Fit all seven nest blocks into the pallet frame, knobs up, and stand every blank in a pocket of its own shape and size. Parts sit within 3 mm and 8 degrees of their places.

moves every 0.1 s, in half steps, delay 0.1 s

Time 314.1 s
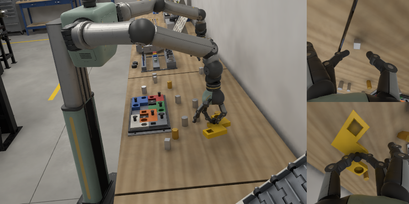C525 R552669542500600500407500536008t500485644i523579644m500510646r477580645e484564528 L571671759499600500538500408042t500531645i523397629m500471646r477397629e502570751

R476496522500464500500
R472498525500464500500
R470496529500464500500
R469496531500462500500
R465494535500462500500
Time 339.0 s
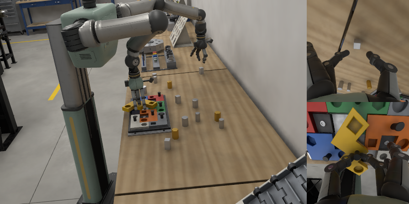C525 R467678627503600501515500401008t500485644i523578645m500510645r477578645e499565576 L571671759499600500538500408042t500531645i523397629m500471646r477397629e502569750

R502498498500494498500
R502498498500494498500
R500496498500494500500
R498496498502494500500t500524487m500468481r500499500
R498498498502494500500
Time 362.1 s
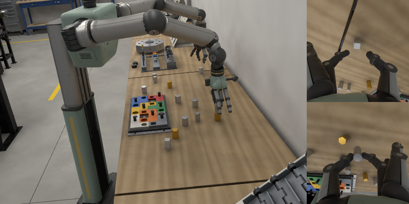C525 R560665578500600499523499403017t500481644i523587641m500516646r477578644e495558553 L571670759499600500538500408042t500531645i523397629m500471646r477397629e502569750

R437496556500486500500
R437498556500486500500
R438498552500488502500
R440498553500488502500
R441500557500488500500
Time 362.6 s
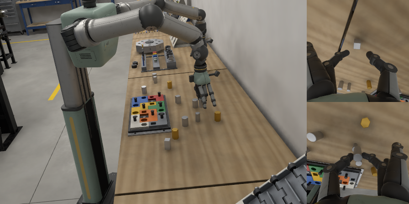C525 R544665593500600499535499406017t500481644i523587641m500516646r477577645e494554551 L571671759499600500538500408042t500531645i523397629m500471646r477397629e502569750

R441500557502488500500
R439498556502488500500
R437496556500488500500
R435496558500486502500
R439498558500486502500
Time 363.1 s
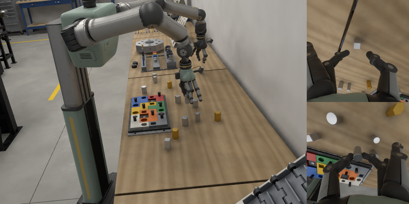C525 R527665609500600500546499411017t500481644i523587641m500516646r477577645e494553555 L571670759499600500538500408042t500531645i523397629m500471646r477397629e502569750

R441500555500488500500
R438500554502488500500
R438498554502488500500
R436496552500488500500
R436496552500486500500
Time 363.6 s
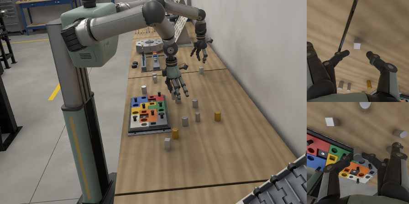C525 R511665624501600500556500417017t500481644i523587641m500516646r477577645e496554564 L571671759499600500538500408042t500531645i523397629m500471646r477397629e502569750

R442498551500486500500
R446502551500488500500
R456510544500490500500
R465520535502490500500
R478528522
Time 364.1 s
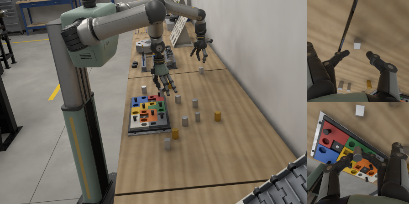C525 R497667638501600500565499424017t500481644i523587641m500516646r477577645e498556576 L571671759499600500538500408042t500531645i523397629m500471646r477397629e502569750

R489534509
R496532500500498500500
R496526496
R498514498
R500508498
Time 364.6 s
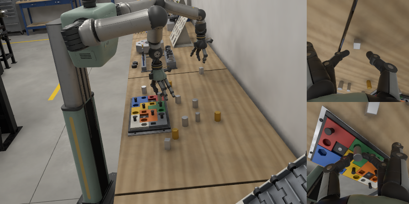C525 R495675640500600500567500426017t500481644i523587641m500516646r477577645e499562578 L571671759499600500538500408042t500531645i523397629m500471646r477397629e502569750

hold
hold
hold
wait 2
R500498500
hold
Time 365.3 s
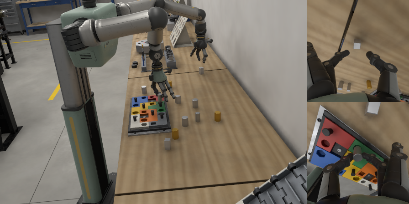C525 R496676640500600500567500426017t500481644i523587641m500516646r477577645e499562579 L571670759499600500538500408042t500531645i523397629m500471646r477397629e502569750

hold
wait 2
R496500500
R496502500
R498502500
R498504498
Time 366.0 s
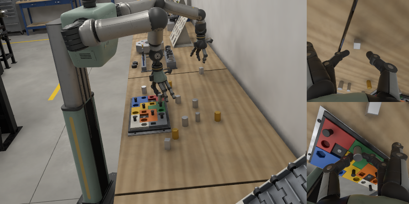C525 R496677640500600500567500426017t500481644i523587641m500516646r477577645e499563579 L571671759499600500538500408042t500531645i523397629m500471646r477397629e502569750

R498508498
R498508498
R498508498
R498508498
R498508498
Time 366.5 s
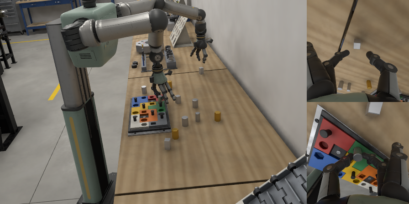C525 R496680640500600500567500426017t500482644i523587641m500516646r477577645e499565579 L571670759499600500538500408042t500531645i523397629m500471646r477397629e502569750

R498508498
R498508498
R498504498
R498498498
hold
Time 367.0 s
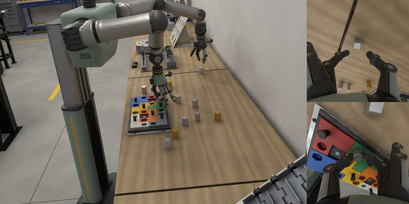C525 R496681640501600500567500426017t500482644i523587641m500516646r477577645e499566580 L571670759499600500538500408042t500531645i523397629m500471646r477397629e503569750

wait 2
R498498498
hold
Rt500519492m500470485
Rt500507498m500488496
Rt500499500m500500501
Rm500501500
